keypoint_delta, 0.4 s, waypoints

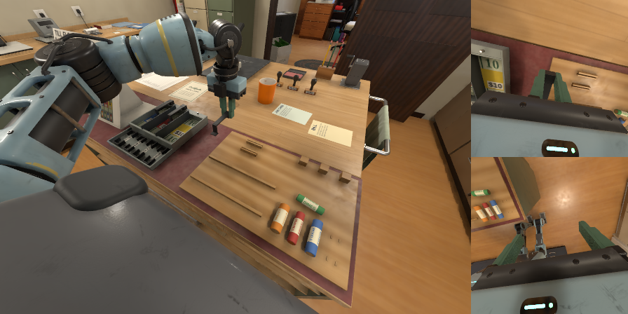R 349 143 -60, 0 100 0, 85 0 -52, 110. L -26 307 471, 1 100 0, 85 0 -52, 19. Base. Head 32 49. Camera 400, 0 75 66, 100 0 0

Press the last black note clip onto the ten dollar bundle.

L403500563483500511516500491 E499500
